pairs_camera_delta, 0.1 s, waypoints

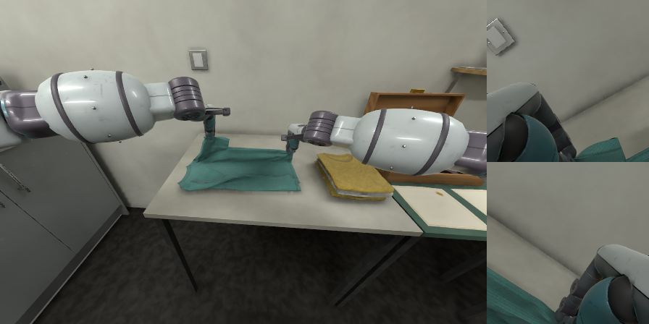R 207 -55 709, 1 60 80, 3 -80 59, 0, tips 20 48 154, 31 62 155, 6 63 154. L -129 -113 656, -1 61 79, 5 79 -61, 0, tips 19 -49 154, 25 -67 155, 5 -62 154. Base. Head 3 35. Camera 442, 0 -82 -57

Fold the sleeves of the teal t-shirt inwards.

R: position x=+1 y=+16 z=-7 rotation rx=+5.1 ry=+0.2 rz=-0.3 thumb thumb_x=+5 thumb_y=+34 thumb_z=-15 index index_x=-3 index_y=-23 index_z=-10 middle middle_x=+1 middle_y=-9 middle_z=-5 | L: position x=-1 y=+35 z=-16 rotation rx=+4.5 ry=-6.7 rz=-3.7 thumb thumb_x=+6 thumb_y=-34 thumb_z=-14 index index_x=+4 index_y=+22 index_z=-10 middle middle_x=+2 middle_y=+10 middle_z=-6 | base forward=+0 left=+0 turn_left=+0.0 | head pan=+0.1 tilt=+0.2
